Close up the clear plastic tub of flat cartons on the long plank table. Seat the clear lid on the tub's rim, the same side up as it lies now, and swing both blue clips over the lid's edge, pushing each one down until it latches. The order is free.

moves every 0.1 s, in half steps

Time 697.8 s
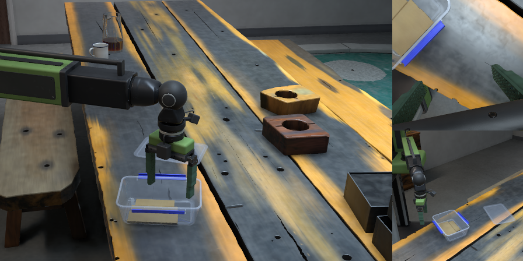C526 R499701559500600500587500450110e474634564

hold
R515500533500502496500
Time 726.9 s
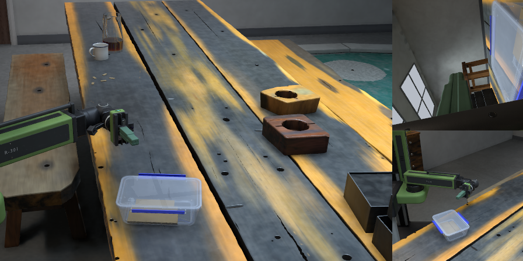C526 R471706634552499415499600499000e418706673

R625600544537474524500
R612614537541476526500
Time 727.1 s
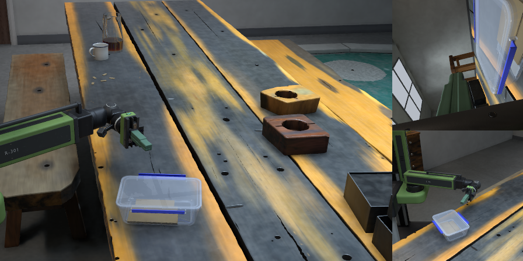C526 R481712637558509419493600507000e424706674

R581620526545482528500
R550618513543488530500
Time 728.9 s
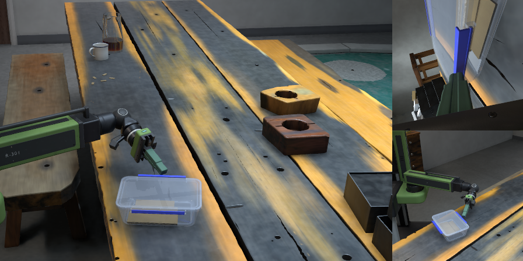C526 R491729633561534428478594526000e431706666

R500464522489500489500
hold
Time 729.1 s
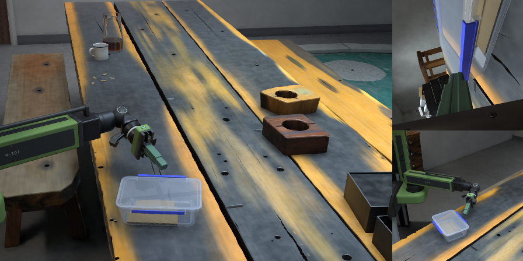C526 R491727635561531427480595523000e430706668

hold
hold
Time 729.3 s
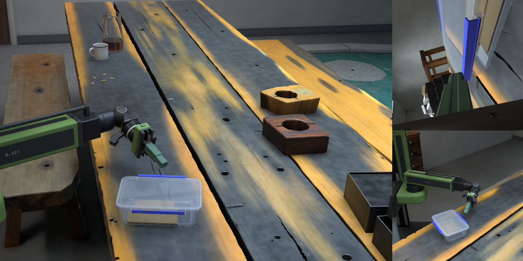C526 R491725636562528427482596522000e430706669

hold
hold
R500448500482500486500
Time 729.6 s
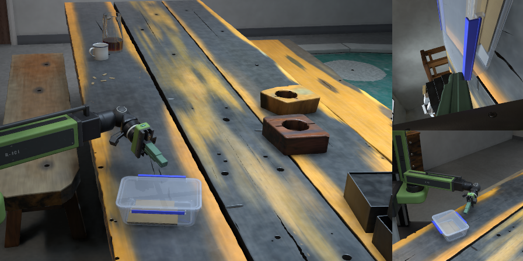C526 R491725636562528427482596522000e430706669

R508402497467498473500
R549392487465488469500
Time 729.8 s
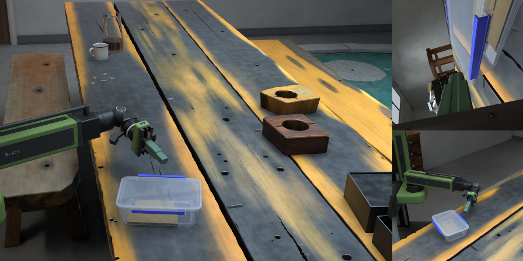C526 R491719636564520425487598515000e430706670

R598414472473474475500
R641444460484462482500
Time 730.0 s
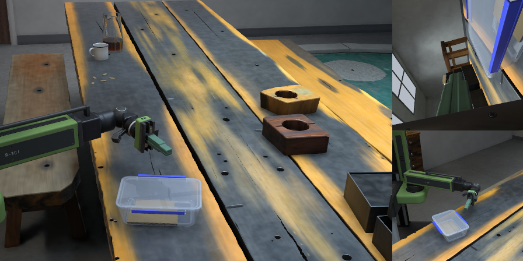C526 R497712634568508427495600506000e432706667

R662464451491452489500
R670478447495444492500
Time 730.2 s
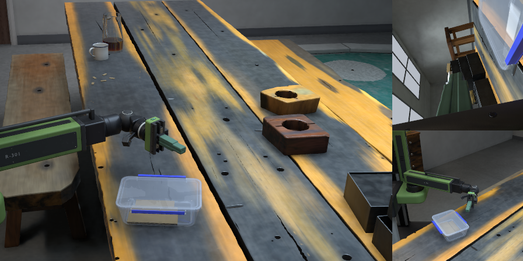C526 R506709631574505433497600504000e437706660

R669484443495438494500
R661488438498432496500
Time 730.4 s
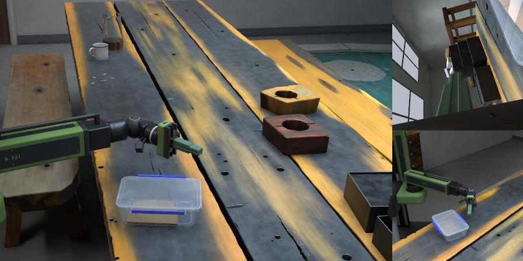C526 R523707626585502447499600502000e444706650

R648492435498428496500
R624494431498424498500
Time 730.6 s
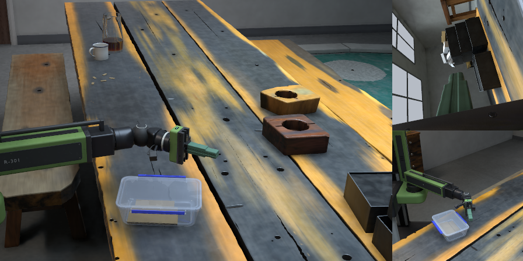C526 R535707621593501463500600501000e449706637

R597496430498424498500
R563498427498422498500
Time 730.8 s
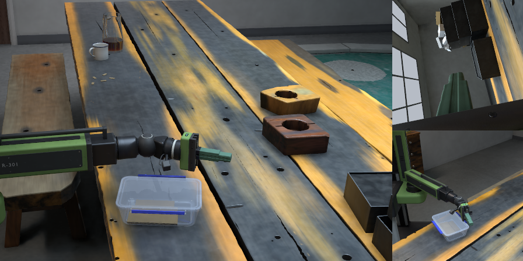C526 R544706616598500482500600500000e454706622

R531498425500422500500
R494500420500422500500
